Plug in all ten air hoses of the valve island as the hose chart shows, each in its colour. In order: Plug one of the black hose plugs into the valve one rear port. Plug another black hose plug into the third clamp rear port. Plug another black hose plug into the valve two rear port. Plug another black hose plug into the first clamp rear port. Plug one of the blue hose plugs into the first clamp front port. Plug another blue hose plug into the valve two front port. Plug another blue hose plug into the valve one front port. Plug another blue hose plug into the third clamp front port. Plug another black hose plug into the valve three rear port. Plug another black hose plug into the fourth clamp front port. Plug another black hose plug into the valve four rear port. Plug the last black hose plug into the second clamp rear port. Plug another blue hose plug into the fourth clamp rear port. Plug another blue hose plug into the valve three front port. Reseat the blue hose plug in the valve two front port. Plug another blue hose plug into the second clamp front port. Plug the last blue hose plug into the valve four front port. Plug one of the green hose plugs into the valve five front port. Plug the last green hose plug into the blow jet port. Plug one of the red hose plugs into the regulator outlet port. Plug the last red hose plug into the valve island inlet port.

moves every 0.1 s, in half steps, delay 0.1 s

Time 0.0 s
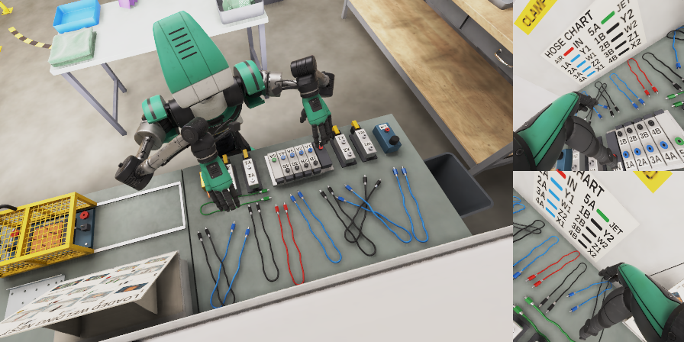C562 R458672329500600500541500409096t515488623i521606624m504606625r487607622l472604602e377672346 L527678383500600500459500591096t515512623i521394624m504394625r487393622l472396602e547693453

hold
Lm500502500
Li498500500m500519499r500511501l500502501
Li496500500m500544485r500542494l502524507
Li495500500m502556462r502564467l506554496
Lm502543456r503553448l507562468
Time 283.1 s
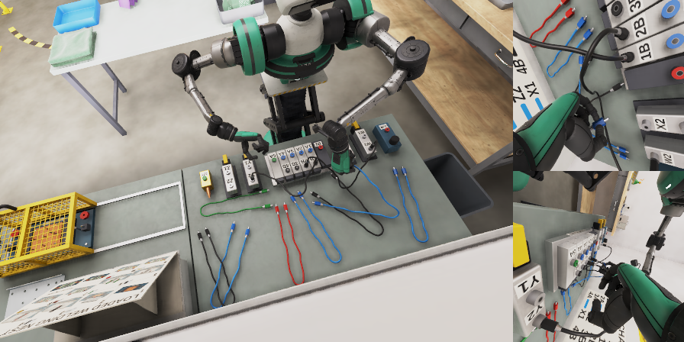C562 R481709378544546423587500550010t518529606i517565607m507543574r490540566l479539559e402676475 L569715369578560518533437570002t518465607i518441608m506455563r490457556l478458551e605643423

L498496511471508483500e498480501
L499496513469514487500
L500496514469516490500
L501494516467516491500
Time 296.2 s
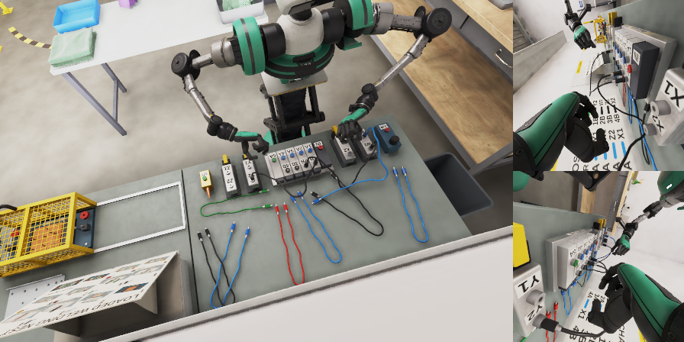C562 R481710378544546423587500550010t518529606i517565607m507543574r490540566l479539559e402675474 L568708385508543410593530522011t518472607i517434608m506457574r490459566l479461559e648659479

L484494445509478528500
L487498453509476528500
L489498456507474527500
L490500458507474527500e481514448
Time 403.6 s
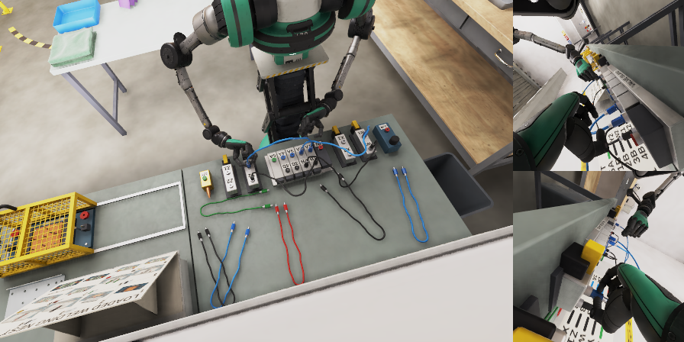C562 R467725378533524409594499533003t518533607i519557609m506545563r489543556l478542551e401654467 L534718403497516401600502497012t517472607i517434608m507457574r490460566l479461560e594675518

R495498511t500497501i500503500
R492492523t500496502i500503500
R490486531t499495499i499507499m500499504r500499504l500499503
R492478527t500498498m500499506
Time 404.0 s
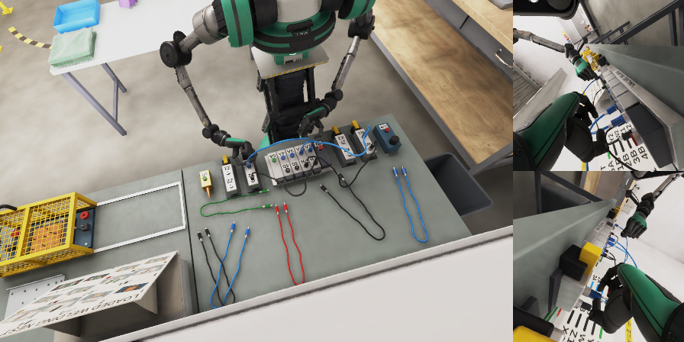C562 R466724380533524409594499533008t518530609i518561609m506545563r489543556l478542551e400651470 L534718403497516401600502497012t517472607i517434608m507457574r490460566l479461560e594675518

R493474525m500500506r500498507l501498506
R494472519i500501500m500500506
R496470515m500500505r500500504l500500503
R497468509m500499504r500500502l500500502
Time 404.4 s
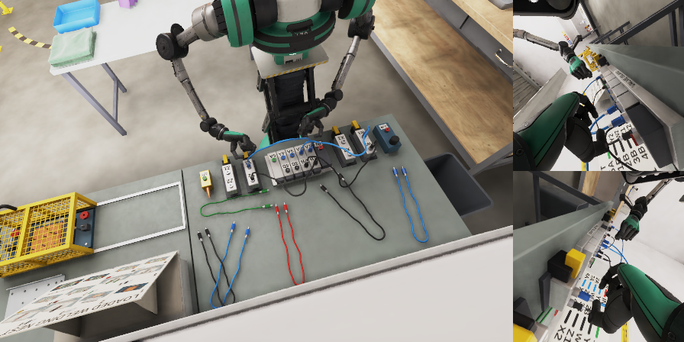C562 R464719385533524409594499533012t518528606i517566608m506544571r490541563l479539557e398646474 L534718403497516401600502497012t517472607i517434608m507457574r490460566l479461560e594675518

R499478506r500500502l500500502
hold
Rm500500501
Rr500499501
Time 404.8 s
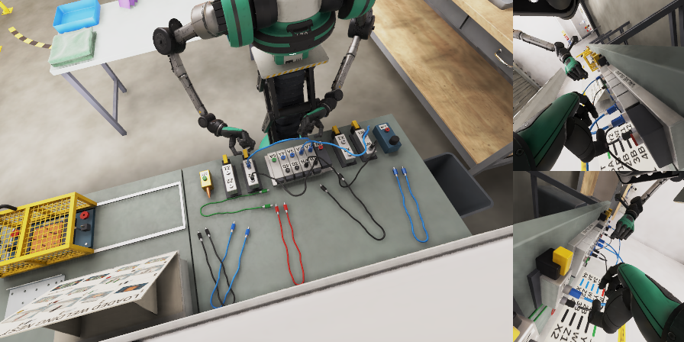C562 R464715386533524409594499533011t518528606i518566608m506543574r490541565l478540559e397644475 L534718403497516401600502497012t517472607i517434608m507457574r490460566l479461560e594675518

hold
B500498500
B500493500
B500486500
B499478500
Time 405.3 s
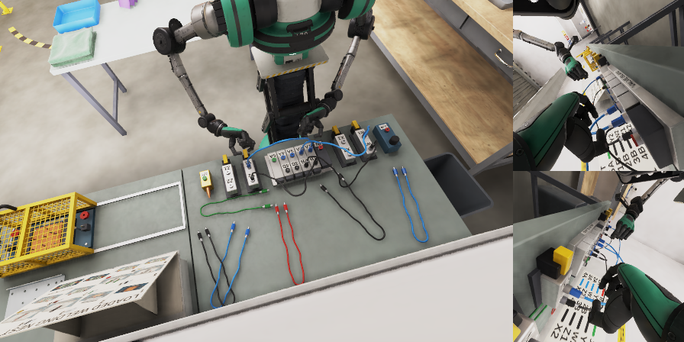C562 R463715386533524409594499533011t518528606i518566608m506543574r490540566l478540559e395644474 L533718403497516401600502497012t517472607i517434608m507457574r490460566l479461560e592675518

B499471500
B499464500
B499459500
B499454500
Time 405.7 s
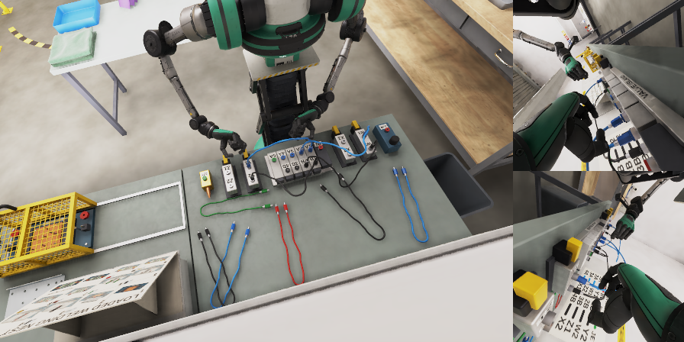C562 R451715383533524409594499533011t518528606i518566608m506543574r490540566l478540559e381644471 L520718400497516401600502497012t517472607i517434608m507457574r490460566l479461560e578675515

B499450500
B499448500
B498447500
B498447501
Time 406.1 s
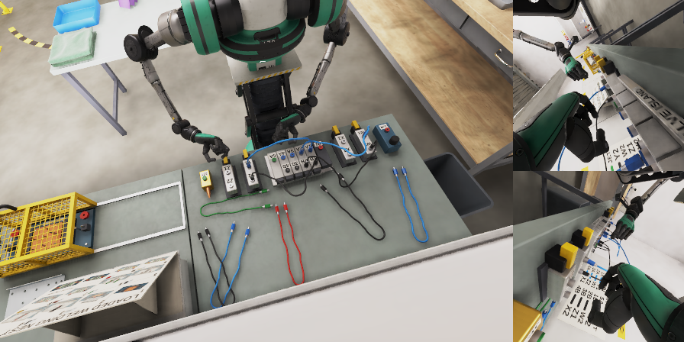C562 R434715379533524409594499533011t518528606i518566608m506543574r490540566l478540559e367644468 L503718396497516401600502497012t517472607i517434608m507457574r490460566l479461560e564675511

B499448501
B499451500
B499455500
B499459500
